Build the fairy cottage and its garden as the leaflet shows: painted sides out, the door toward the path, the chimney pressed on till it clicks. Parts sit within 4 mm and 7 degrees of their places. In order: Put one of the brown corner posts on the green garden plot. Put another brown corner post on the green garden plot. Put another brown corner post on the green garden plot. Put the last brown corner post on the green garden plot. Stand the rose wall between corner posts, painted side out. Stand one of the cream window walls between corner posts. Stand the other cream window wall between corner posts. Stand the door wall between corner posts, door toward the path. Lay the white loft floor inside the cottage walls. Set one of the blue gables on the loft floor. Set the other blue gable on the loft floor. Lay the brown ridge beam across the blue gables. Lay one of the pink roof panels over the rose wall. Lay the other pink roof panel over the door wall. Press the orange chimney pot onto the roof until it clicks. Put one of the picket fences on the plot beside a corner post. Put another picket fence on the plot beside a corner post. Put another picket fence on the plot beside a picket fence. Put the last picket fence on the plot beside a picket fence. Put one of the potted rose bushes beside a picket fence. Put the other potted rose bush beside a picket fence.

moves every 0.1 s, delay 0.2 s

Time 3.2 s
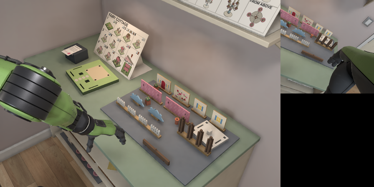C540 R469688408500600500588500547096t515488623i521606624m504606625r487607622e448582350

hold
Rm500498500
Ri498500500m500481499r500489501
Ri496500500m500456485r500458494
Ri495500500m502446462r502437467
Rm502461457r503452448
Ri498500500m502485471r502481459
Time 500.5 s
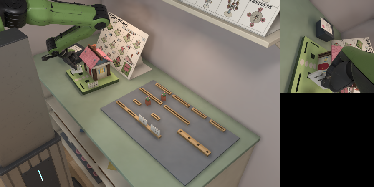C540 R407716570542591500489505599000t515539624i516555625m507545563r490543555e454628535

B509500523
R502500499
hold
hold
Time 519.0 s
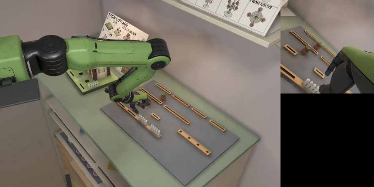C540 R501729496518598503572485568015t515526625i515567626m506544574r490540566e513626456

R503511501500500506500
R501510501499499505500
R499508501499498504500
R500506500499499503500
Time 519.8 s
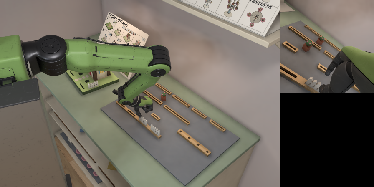C540 R505736497505600503576494565015t515526625i515567626m506544574r490540566e514629450

hold
hold
hold
R500503500500499501500
R500506500499499502500
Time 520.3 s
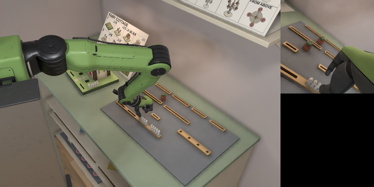C540 R505736497504600503576494565015t515526625i515567626m506544574r490540566e514629451

R500508499500499503500
R500507500500499503500
R501506500
R500504501
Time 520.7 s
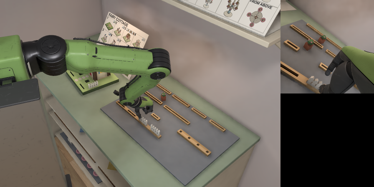C540 R505738497502600503575497566015t515526625i515567626m506544574r490540566e514631447

R499504500
R499504500
R500505500
R500506500
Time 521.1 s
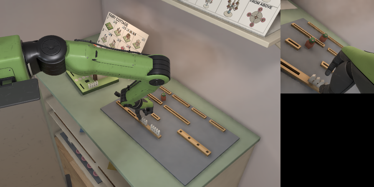C540 R505741497500600502575498567015t515526625i515567626m506544574r490540566e514635443

R500506501500500500500
R500506500
R500506500
R499506500
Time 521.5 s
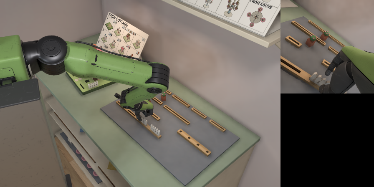C540 R505743497500600502575498567015t515526625i515567626m506544574r490540566e513640439

hold
hold
hold
Rt500507500i500495500
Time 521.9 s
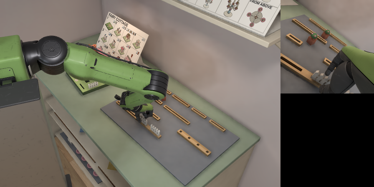C540 R505745497500600502575499566015t515526625i515567626m506544574r490540566e512644436

R500500500
Rt500506500i500494500
Rt500505500i501494500
Rt500505500i501494500
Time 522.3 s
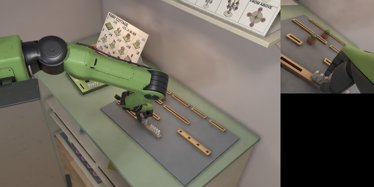C540 R505745497500600502575499566007t515532625i515563626m506544574r490540566e512644436

Rt500505500i501494500
Rt500505500i501494500
Rt500505500i500495500
Rt500505498i500494498m500500499
